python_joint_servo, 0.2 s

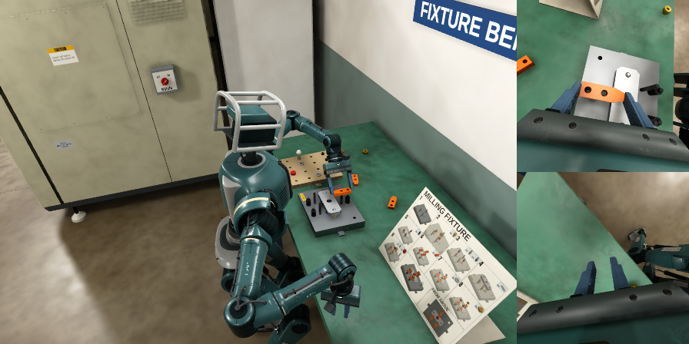R joints 123 107 -118 129 85 -99 -47, 271 -429 66, -1 0 -100, -95 32 1, 27. L joints 83 63 -82 127 100 -59 -19, 379 117 109, 10 -58 -81, -98 -18 1, 76. Torso joints 363. Base. Camera 125 -1096 1085, -6 82 -57, 99 -1 -11
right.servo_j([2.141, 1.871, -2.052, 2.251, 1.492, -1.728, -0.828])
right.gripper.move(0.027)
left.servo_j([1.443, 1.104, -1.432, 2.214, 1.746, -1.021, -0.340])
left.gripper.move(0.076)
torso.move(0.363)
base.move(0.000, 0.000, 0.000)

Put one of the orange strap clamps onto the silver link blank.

right.servo_j([2.141, 1.871, -2.051, 2.252, 1.492, -1.729, -0.827])
left.servo_j([1.442, 1.108, -1.432, 2.212, 1.747, -1.026, -0.346])
left.gripper.move(0.066)
